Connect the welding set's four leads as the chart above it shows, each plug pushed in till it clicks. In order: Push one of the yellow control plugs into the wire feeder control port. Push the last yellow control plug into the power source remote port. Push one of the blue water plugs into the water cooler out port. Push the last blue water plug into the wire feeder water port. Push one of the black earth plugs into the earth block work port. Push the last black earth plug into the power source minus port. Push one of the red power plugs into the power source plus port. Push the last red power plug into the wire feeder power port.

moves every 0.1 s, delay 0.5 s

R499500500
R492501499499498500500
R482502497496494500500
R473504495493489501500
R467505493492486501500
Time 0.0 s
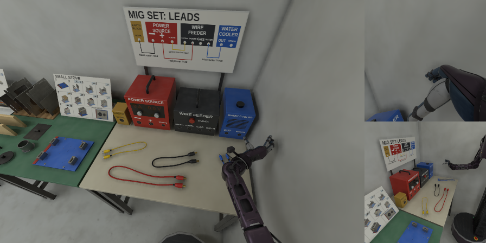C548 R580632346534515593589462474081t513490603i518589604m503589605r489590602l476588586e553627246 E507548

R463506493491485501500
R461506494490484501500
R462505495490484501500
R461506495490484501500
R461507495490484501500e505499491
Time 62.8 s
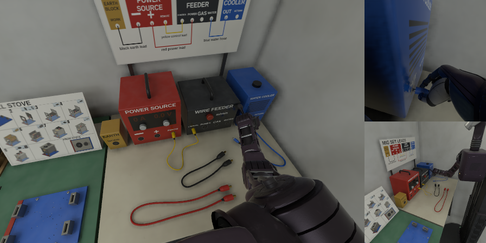C549 R590661385495584555600501507002t511529604i515549606m506538553r492536547l482535543e556616292 E473550

R498499503500504502500t507516495i503484494
R498499503500503501500t507518494i503482492
Rt507520493i503479491
Rt508522491i502476488
Rt504524490i499475487
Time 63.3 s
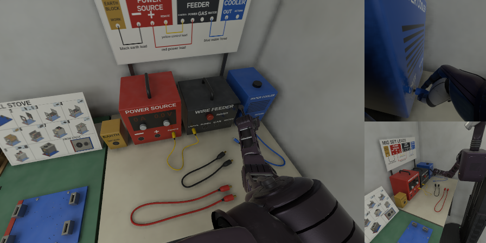C549 R590660386495582558600503504003t511527604i513549606m506538552r492536547l482535543e555615293 E473550

Rt505524490i503474487
R499499501
hold
hold
R498500501
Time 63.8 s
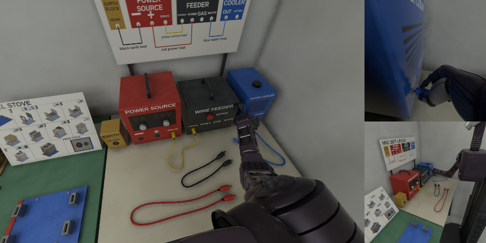C549 R590660386496582558600504501002t510528604i514549606m506538552r492536547l482535543e554615294 E473550

R497501501500501501500
R497501502500503502500
R496500503500505503500
R496499504500506503500
R496499505500506503500
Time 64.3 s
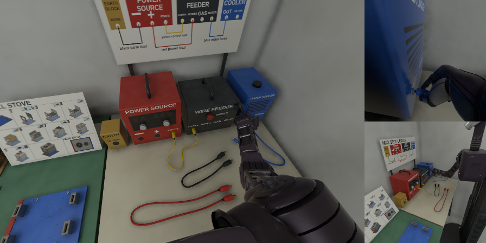C549 R590660386496582558600504501002t508529604i514549606m506538552r492536547l482535543e554615294 E473550

hold
Rt510523491
R497500504500500500500
hold
hold
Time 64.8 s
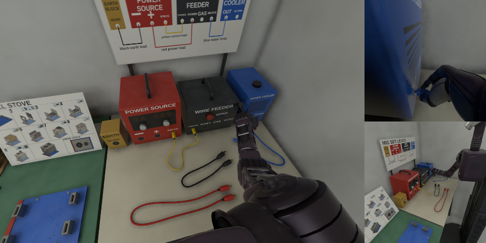C549 R589660387497582558599508493001t507530604i514549606m506538552r492536547l482535543e552614298 E473550

R497500505500501501500
R498500507500503502500t511522491
R497500508501503503500
R496500509501503503500t513522491
R496500509500503503500
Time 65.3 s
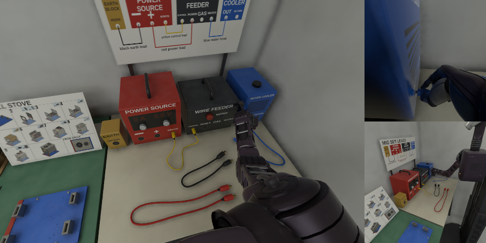C549 R589660387498582558599509490001t506530603i514549606m506538552r492536547l482535543e552613299 E473550

R497500508500503502500
hold
R497501507t515522491
hold
Rt510521491
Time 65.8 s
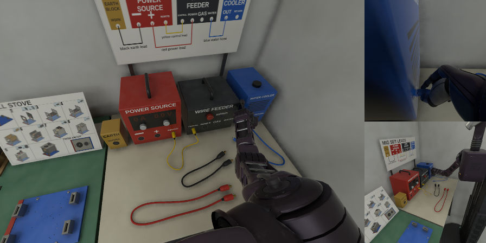C549 R589660389498582558598513485000t505531603i514549606m506538552r492536547l482535543e551611302 E473550

R497501506501499500500
R497503503501495497500
R497505499501491494500
R497505496500489492500e509508484
R498504495500490492500
R498504494500492494500
R498503494500493496500
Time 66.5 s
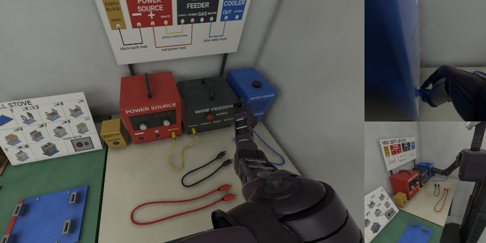C549 R590660390498581558598514484000t503532602i514549606m506538552r492536547l482535543e551611302 E473550

Rt505523491i504475488
hold
hold
Rt503524490
hold
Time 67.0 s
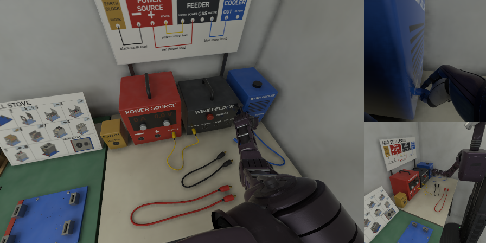C549 R589661387498581559600502500001t508530604i515549606m506538552r492536547l482535543e555615294 E473550

R499503496t501513496i502487495
R499502498t501500500i500499500
R499502499t501498500i500502500
R499501499t501496500i500504500
R499496497t501491500i499509499m500500502r500500501l500500501
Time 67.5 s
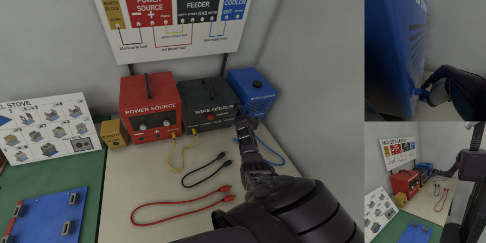C549 R589661387497581559600501503002t508529604i513549606m506538552r492536547l482535543e555615293 E473550

R500487493t502491500i499509499m500499503r500498505l500499503
R502480486t503495500i500505499m500499507r500499503
R504475478t503500500i500501500m500499507r500498505l501499504
R503475471501495500500i500499500m499500506r500499504l501499503
R500478467502488500500r500499504l500499503
R496485468503482501500m500500502r500500502
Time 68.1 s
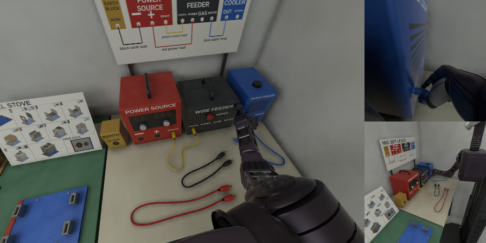C549 R589660387497581559600502503012t509522604i513556606m506538553r492536548l482535544e556615292 E473550

R492494472504478502500r500500501e529497454
R490502475505477502500l500500501e530492457
R490506476505477502500e530487460
R490509476505476502500e531482465
R491512477505477502500e531478471
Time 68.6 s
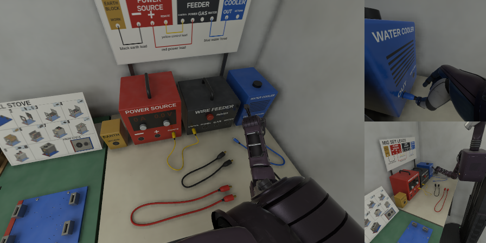C549 R590648373490580559599502514015t512520604i513559605m505536561r492534555l482533549e565620274 E473550

R491516479505479502500e529476480
R493519483504483501500e526477491
R496520489503487501500e519482500
R499520494501492501500e511489505
R500515497e506494506
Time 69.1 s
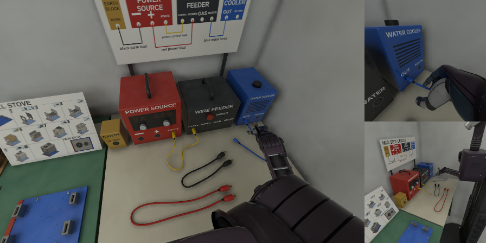C549 R584650361463574556585502553015t512520604i512559605m506536562r492534555l482533550e580612254 E473550

R499507498500499500500e503498503
hold
R499499500
hold
hold
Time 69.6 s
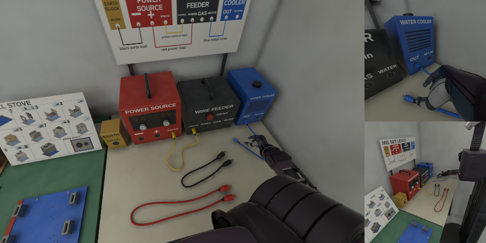C549 R582660354449571549570500572015t512520604i512559605m506536562r492534555l482533550e587605253 E473550

hold
hold
hold
R498500501
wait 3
R493503505497501497500
R488507510495501495500
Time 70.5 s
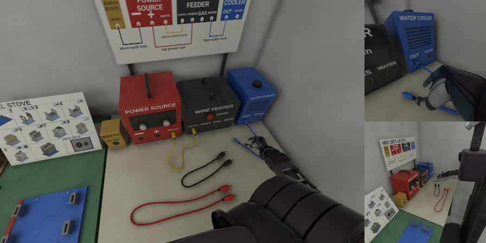C549 R582661354449571549569500572015t512520604i512559605m506536562r492534555l482533550e587605253 E473550

R484509514494502493500
R483511515493502493500
R485511514493502493500
R488510511494501494500
R492510506496501496500
